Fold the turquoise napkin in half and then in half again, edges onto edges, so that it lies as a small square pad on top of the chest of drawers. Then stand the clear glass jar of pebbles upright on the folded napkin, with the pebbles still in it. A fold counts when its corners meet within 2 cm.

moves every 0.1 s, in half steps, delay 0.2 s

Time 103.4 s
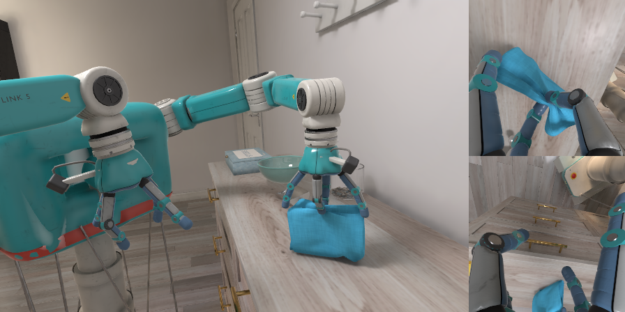C512 R460550362514599505540490591064t500461623i595500610m500539623r410500614e403504309 L538559392500600501453500412000t500506620i576500621m500493620r425500621e520502462

L486516477
L484524472
L484528472
L485530474
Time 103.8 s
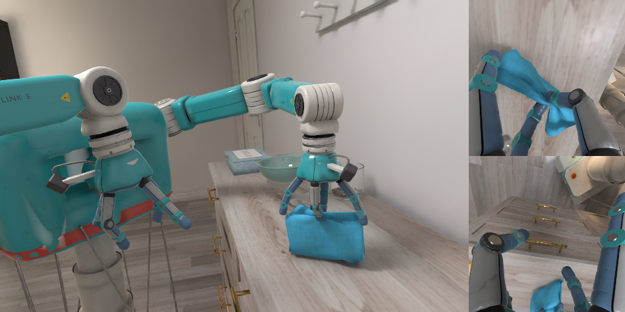C512 R460550362514599505540490591064t500461623i595500610m500539623r410500614e403504309 L536562388500600501453500412000t500506620i576500621m500493620r425500621e519503459

L484534478499500498500
L487536481
L490536482
L488538483
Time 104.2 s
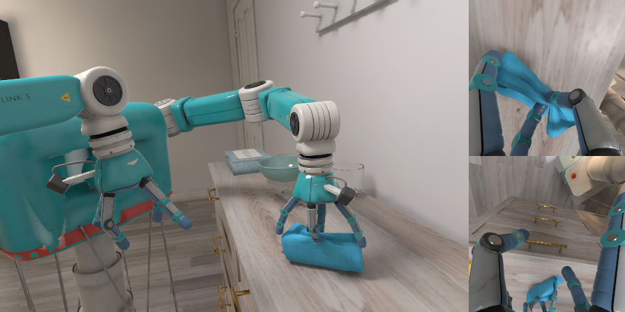C512 R460550362514599505540490591064t500461623i595500610m500539623r410500614e403504309 L533570382500600501453501412000t500506620i576500621m500493620r425500621e516507453

L489540485
L491538486
L492528490
L494516496
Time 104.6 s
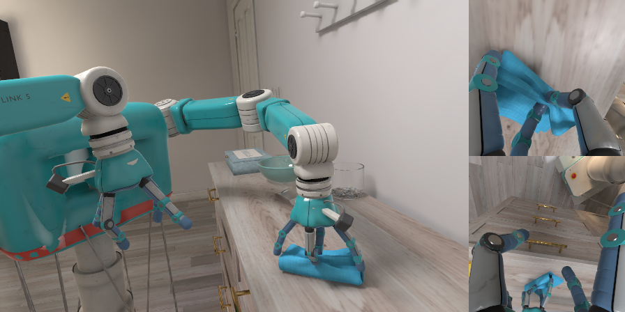C512 R460550362514599505540490591064t500461623i595500610m500539623r410500614e403504309 L531579378500600500453501412000t500506620i576500621m500493620r425500621e514513448

L497504499
hold
hold
L496498493
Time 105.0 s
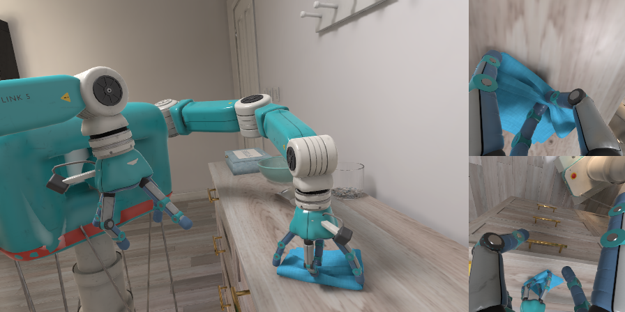C512 R460550362514599505540490591064t500461623i595500610m500539623r410500614e403504309 L530582377500600500453500412000t500506620i576500621m500493620r425500621e513516446

L492498488
L489498485
L489498485m500514492
L491498486t500498498i505500498m500507495r495500498
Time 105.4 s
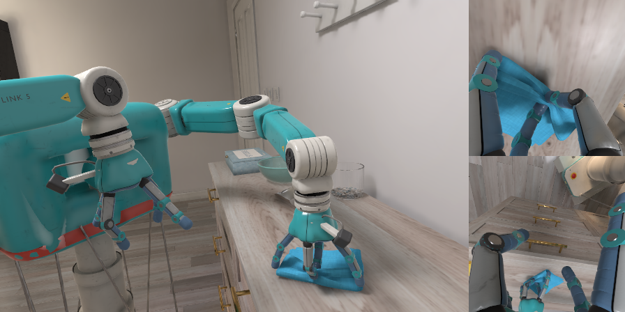C512 R460550362514599505540490591064t500461623i595500610m500539623r410500614e403504309 L529583375500600500453500412000t500506620i576500621m500493620r425500621e512516445

L492496490t500508501i511500494m500494500r485500492
L493496492t500515503i515500491m500485503r485500492
L493496492t500515503m500482504r486500491
L493496492t500509502i509500493m500488503r491500493
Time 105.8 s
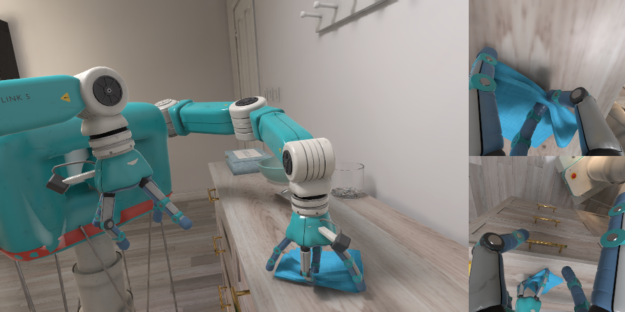C512 R460550362514599505540490591064t500461623i595500610m500539623r410500614e403504309 L528583372500600500453500412006t500511621i582500618m500492620r416500617e509517441

L496494493t500503500i507500495
L496476495
L497454499i503500498
L503432509
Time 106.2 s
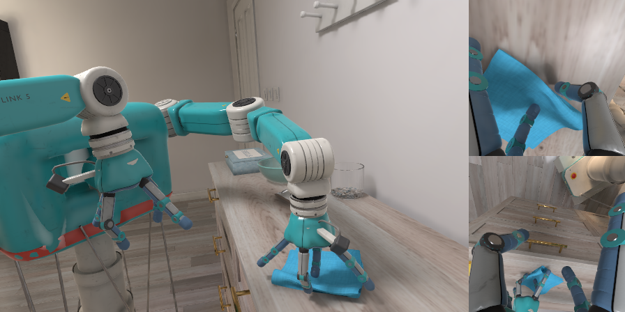C512 R460550362514599505540490591064t500461623i595500610m500539623r410500614e403504309 L527582370500600500453501412032t500523623i595500610m500477623r405500609e508517439

L510418522t500504500m500496500
L524426545t500513500m500488500
L533448565t500520500m500480500
L534470571t500524500m500475500
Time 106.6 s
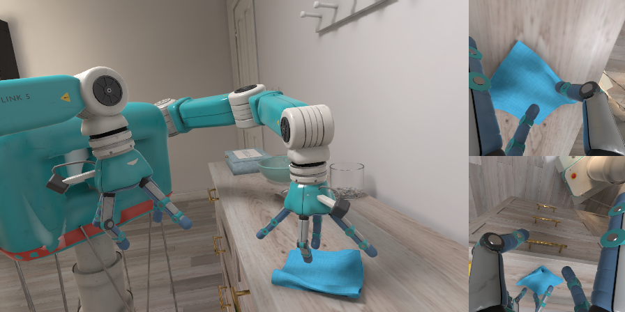C512 R460550362514599505540489591064t500461623i595500610m500539623r410500614e403504309 L529567373501600500453500412036t500525623i596500608m500475623r404500609e510510442

L532482563t500526500m500473500
L524490551t500526500m500472499
L517494539t500518500m500477499e513486532
L510496522e506490517
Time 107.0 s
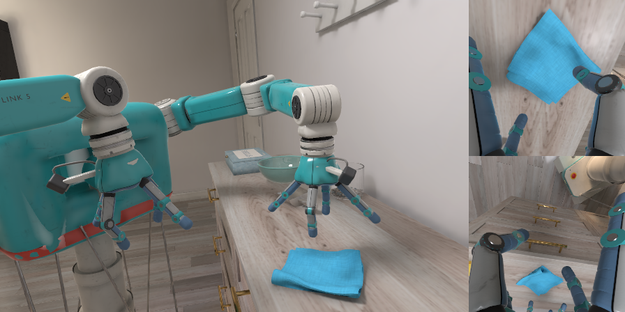C512 R460550362514599505540489591064t500461623i595500610m500539623r410500614e403504309 L536562387501600500453500412095t500555624i596500608m500447624r404500609e518504457

Lt500506499
hold
Lt500502500
L500496500500498500500t500495501m500504500
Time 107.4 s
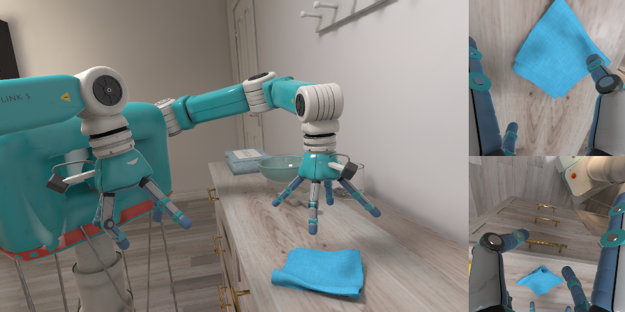C512 R460550362514599505540490591064t500461623i595500610m500539623r410500614e403504309 L538561391500600500453500412126t500571623i596500608m500428623r404500609e520502461

L502498499500484500500t500486500m500512500
L506500498498470501500t500488500m500512500
L512504498497464499500t500491499m500511499
L516506497499462498500t500495500m500511500
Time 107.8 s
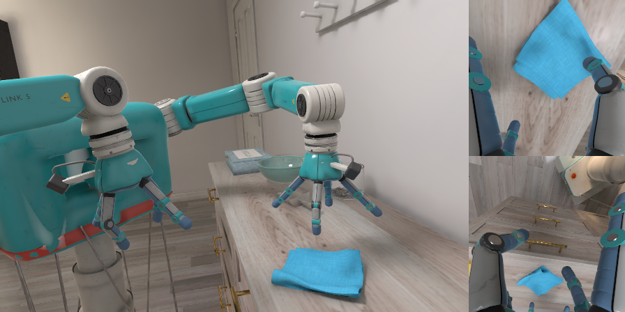C512 R460550362514599505540490591064t500461623i595500610m500539623r410500614e403504309 L539562391500600500460500408112t500562624i596500608m500436624r404500609e519502461

L515506495499462498500t500496500m500511500
L515506495497462499500t500495500m500512500
L516506497497464499500t500494500m500512500
L516506499499464498500t500492500m500512500
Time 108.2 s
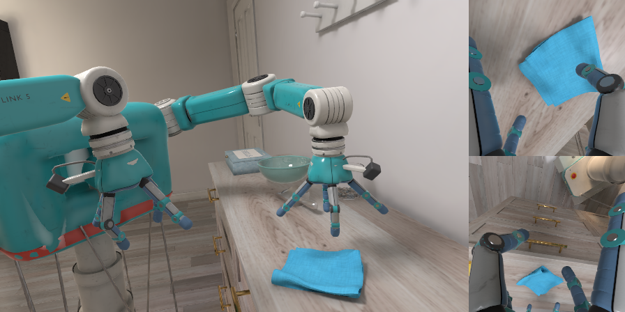C512 R460550362514599505540490591064t500461623i595500610m500539623r410500614e403504309 L542563390501600499488499401092t500555623i596500608m500450623r404500609e519504459

L516508497499462498500t500492500m500512500
L513510496497462499500t500492500m500512500
L514510497497464499500t500493500m500511500
L514508497497464499500t500489500m500506500
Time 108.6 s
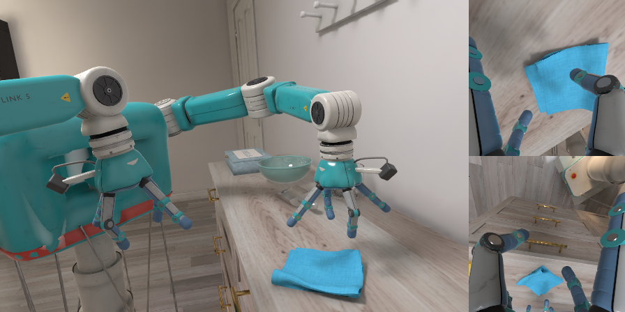C512 R460550362514599505540490591064t500461623i595500610m500539623r410500614e403504309 L546566389502600499517498401068t500545623i596500608m500464623r404500609e518505457

L511510496497464499500t500488500m500505500
L511512496499464498500t500488500
L512512498499462498500t500497499m500507498
L510514499497462499500t500497500m500501500
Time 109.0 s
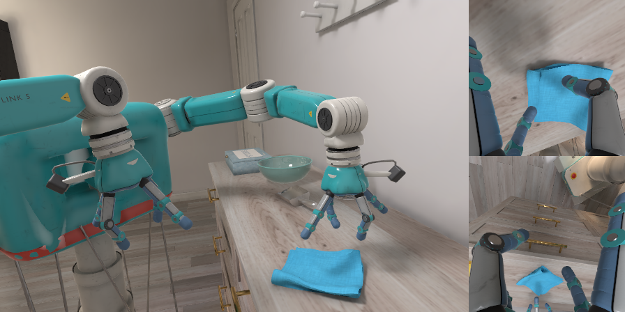C512 R460550362514599505540490591064t500461623i595500610m500539623r410500614e403504309 L549569388503600497544496410047t500532624i596500608m500472623r404500609e518507455

L506516498497464499500t500498500m500499500
L504516499499464498500t500497500
L502514499499462498500
L501512502497462499500
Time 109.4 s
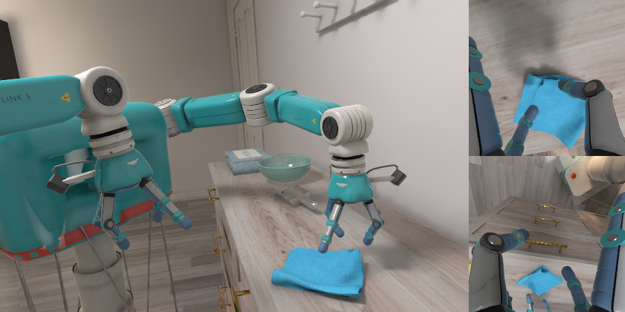C512 R460550362514599505540490591064t500461623i595500610m500539623r410500614e403504309 L551573387504600497567495426040t500528623i596500608m500474623r404500609e517510453

L499510503497464499500
L498506501498466501500
L497504499500480500500
L498502501
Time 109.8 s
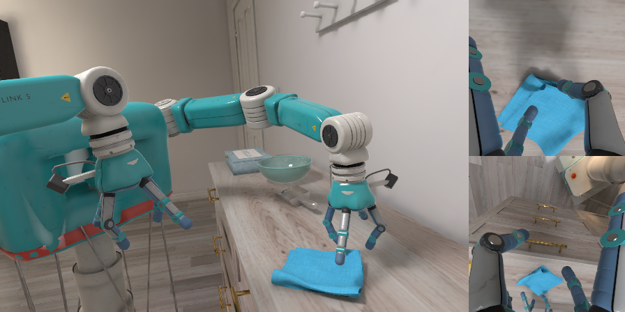C512 R460550362514599505540490591064t500461623i595500610m500539623r410500614e403504309 L552576387505600497585494448040t500527623i596500608m500473623r404500609e517511453

hold
hold
hold
L498510501
L496522501
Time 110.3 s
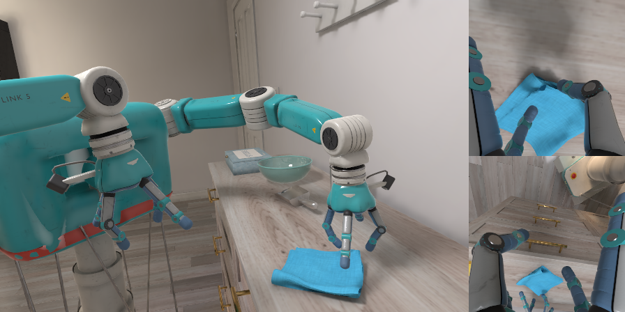C512 R460550362514599505540490591064t500461623i595500610m500539623r410500614e403504309 L552577387505600498588494453040t500527623i596500608m500473623r404500609e516512452

L496522501
L498516501
L498508501
hold
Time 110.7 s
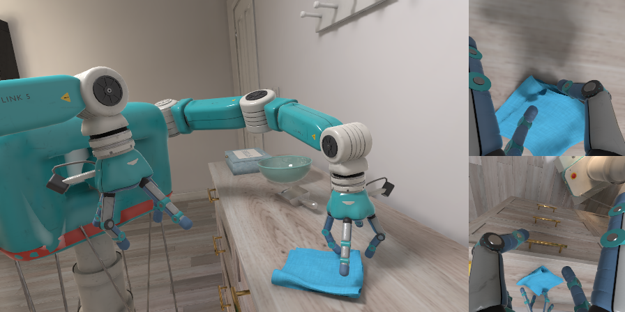C512 R460550362514599505540490591064t500461623i595500610m500539623r410500614e403504309 L551581387505600498588494453040t500527623i596500608m500473623r404500609e516514452

hold
Lt500496500m500504500
Lt500495500m500505500
Lt500495500
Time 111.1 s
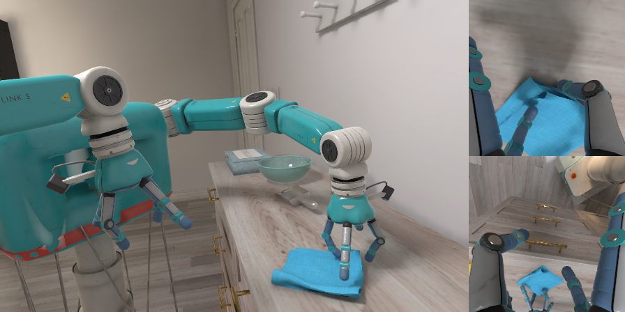C512 R460550362514599505540490591064t500461623i595500610m500539623r410500614e403504309 L551582387505600498588494453040t500527623i596500608m500473623r404500609e516515452

Lt500495500m500505500
Lt500495500m500505500
Lt500495500m500505500
Lt500495500m500505500
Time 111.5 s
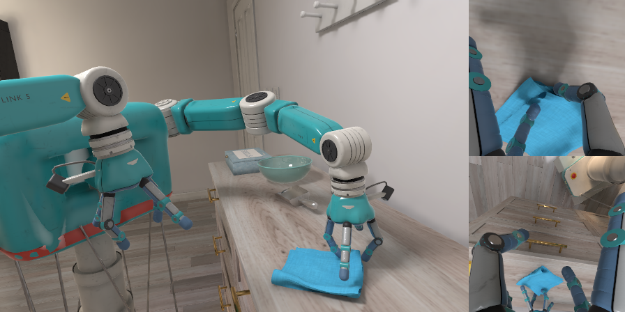C512 R460550362514599505540490591064t500461623i595500610m500539623r410500614e403504309 L551582387505600498588494453028t500520623i596500608m500479623r404500609e516515452

Lt500495500m500505500
Lt500495500m500505500
Lt500495500m500505500
Lt500495500m500505500
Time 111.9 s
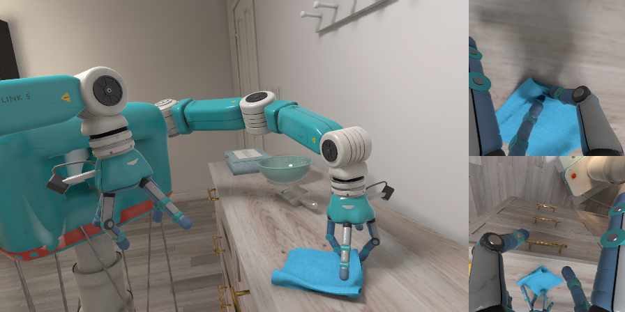C512 R460550362514599505540490591064t500461623i595500610m500539623r410500614e403504309 L551582387505600498588494453016t500514623i596500608m500485623r404500609e516515452

Lt500495500m500506500
Lt500495500m500506500
Lt500495500m500506500
Lt500495500m500507500
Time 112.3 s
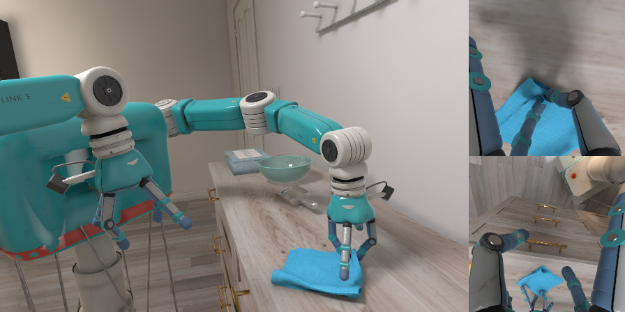C512 R460550362514599505540490591064t500461623i595500610m500539623r410500614e403504309 L551582387505600498588494453004t500508623i596500608m500490624r404500609e516515452

Lt500494499m500508501
Lt500493499m500510500
Lt500491495i499500501m500514493
Lt500486491i497500503m500525487r503500503
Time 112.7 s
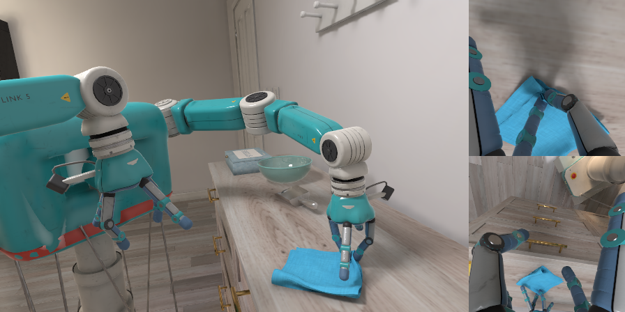C512 R460550362514599505540490591064t500461623i595500610m500539623r410500614e403504309 L551582387505600498588494453000t500505625i596500608m500492628r404500609e516515452

Lt500481488i494500505m500531482r506500505
Li493500505r506500505
Li494500504r506500504
Li495500504r505500504
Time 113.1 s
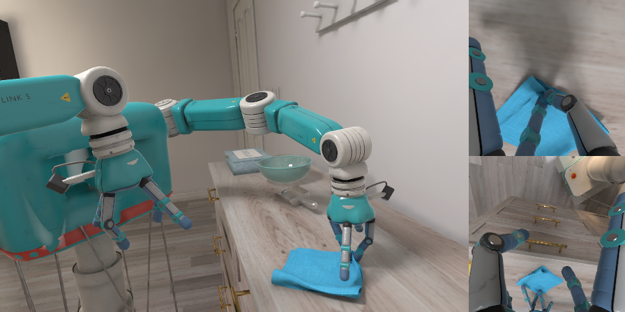C512 R460550362514599505540490591064t500461623i595500610m500539623r410500614e403504309 L551582387505600498588494453000t500506625i592500612m500494628r408500612e516515452

Li494500504r506500504
Lr506500504
Lr504500503
L499494503i495500503r504500502
